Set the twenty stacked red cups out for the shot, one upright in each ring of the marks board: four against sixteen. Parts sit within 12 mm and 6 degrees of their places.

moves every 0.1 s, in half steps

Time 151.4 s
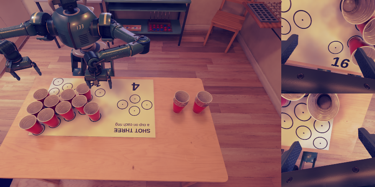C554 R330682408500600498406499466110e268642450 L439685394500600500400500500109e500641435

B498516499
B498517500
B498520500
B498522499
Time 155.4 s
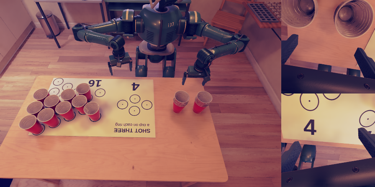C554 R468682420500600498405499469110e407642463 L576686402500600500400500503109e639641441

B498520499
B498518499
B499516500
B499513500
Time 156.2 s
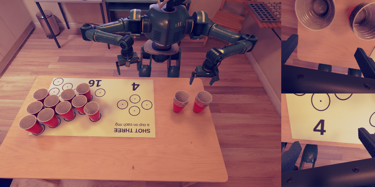C554 R480682421500600498405499469110e419642464 L587685402500600500400500503109e650641442

hold
hold
hold
hold
L502502498500502500500
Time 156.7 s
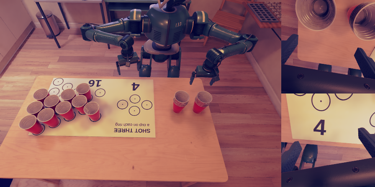C554 R479682421500600498405499469110e419642464 L587685402500600500400500503109e651641441

L502502494500504500500
L508506490500508500500
L512510486500512500500
L518512480500514500500
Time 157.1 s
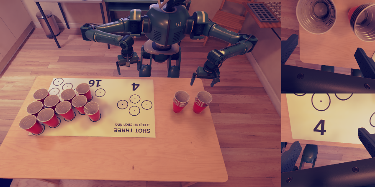C554 R479682421500600498405499469110e419642464 L589687400500600500400500509109e651642442

L520512476500518500500
L522510476500518500500
L520510480500518500500
L518512482500516500500
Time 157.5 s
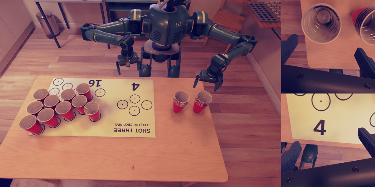C554 R479682421500600498405499469110e419642464 L593689396500600500402500521109e651644442

L516514482500514500500
L514518482500514500500
L512524484500512500500
L508532488498510500500
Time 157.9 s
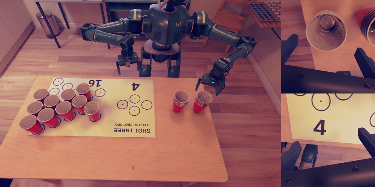C554 R479682421500600498405499469110e419642464 L596693392500600500405500531109e651645442

L504538492498506500500
L502544498500504500500
L502546500
L500548502500500500500
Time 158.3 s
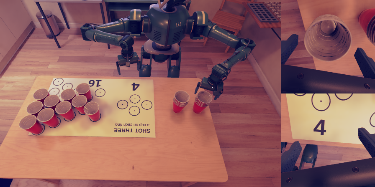C554 R479682421500600498405499469110e419642464 L597702391500600500406500535109e652649442

L500548500
L500548500e500512500
L500548500
L500544500
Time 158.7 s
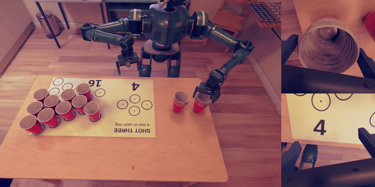C554 R479682421500600498405499469110e419642464 L597712391500600500406500534109e652653442

L500540498
L500530498
L500520500
L500510500
